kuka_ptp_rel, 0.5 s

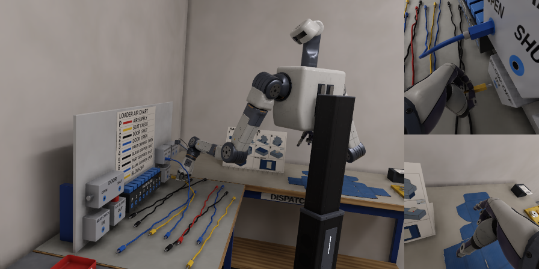R joints -16 23 18 130 -5 -93 83, 391 -460 228, 36 4 -93, 10 -99 0, 72, tips 15 -12 123, 15 105 124, 6 43 74, -10 40 66, -22 39 60. L joints 18 8 -3 71 -20 -94 147, 532 369 41, 44 10 -89, 71 -64 28, 0, tips 17 -37 106, 19 -50 108, 7 -46 63, -10 -44 56, -22 -42 51. Torso joints 936. Base. Camera -927 1199 574, 82 -55 -16, -54 -84 7

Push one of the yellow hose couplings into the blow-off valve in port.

R: PTP_REL {A1 0.06, A2 0.00, A3 -0.07, A4 -0.01, A5 -0.06, A6 -0.05, A7 0.01}
R: GRIP(71.6)
L: PTP_REL {A1 1.77, A2 0.29, A3 0.30, A4 -2.81, A5 0.16, A6 1.22, A7 -0.23}
